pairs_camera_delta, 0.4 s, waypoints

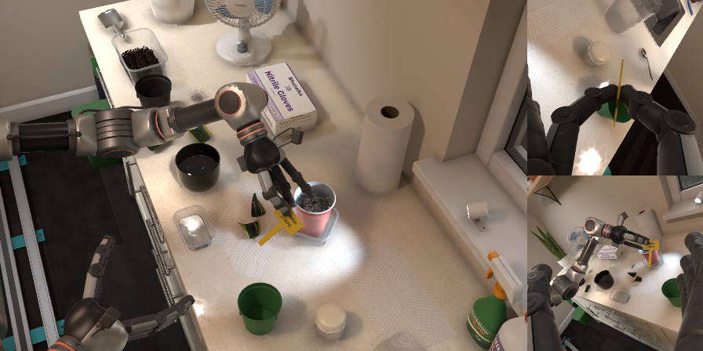R -181 153 1056, 51 -59 62, 76 65 0, 126, tips 0 -75 145, 23 74 147, 0 74 147, -23 74 147. L 45 63 1407, 42 91 -3, -40 16 -90, 0, tips 0 12 144, 23 -87 141, 0 -3 146, -23 -87 141. Camera 1324, 1 -67 -75

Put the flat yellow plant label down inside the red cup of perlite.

R: position x=+0 y=+0 z=+0 | L: position x=+33 y=-79 z=+31 rotation rx=+8.6 ry=+20.0 rz=-17.4 grip=+1 thumb thumb_x=+0 thumb_y=-9 thumb_z=-4 index index_x=+0 index_y=+0 index_z=+0 middle middle_x=+0 middle_y=+15 middle_z=-8 ring ring_x=+0 ring_y=+0 ring_z=+0
